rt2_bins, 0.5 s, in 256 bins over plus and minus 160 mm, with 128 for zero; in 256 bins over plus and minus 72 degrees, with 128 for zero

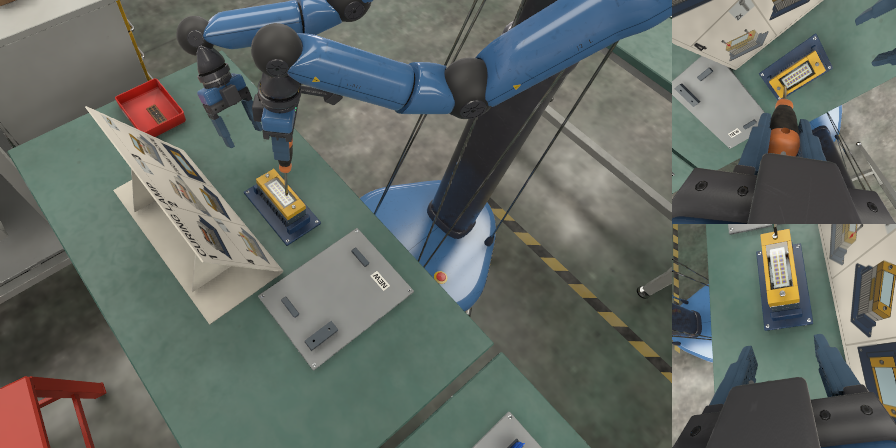R 513 -296 952, 0 57 -82, 100 0 0, 68. L 526 -120 1096, 1 0 -100, -72 -70 -1, 31. Base. Camera 844 347 1824, -35 -34 -88, -76 65 5

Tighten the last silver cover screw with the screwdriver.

0 128 128 128 128 128 128 71 127 116 128 128 128 164 254 128 128 128
